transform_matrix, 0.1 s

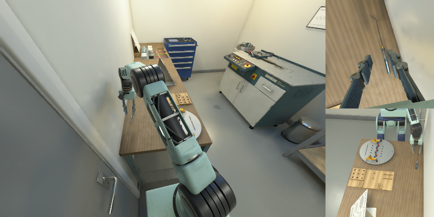R 603 239 122, -12 11 -99, 15 98 9, 39. Base. Camera 0 118 694, 71 -14 -69, -20 -98 0
matrix: -0.980 0.153 -0.124 0.603 0.140 0.984 0.107 0.239 0.139 0.087 -0.986 0.122; gripper: 0.039
base: 0.000 0.000 0.000

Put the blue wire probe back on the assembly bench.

matrix: -0.979 0.153 -0.132 0.592 0.139 0.985 0.104 0.235 0.146 0.083 -0.986 0.141; gripper: 0.060
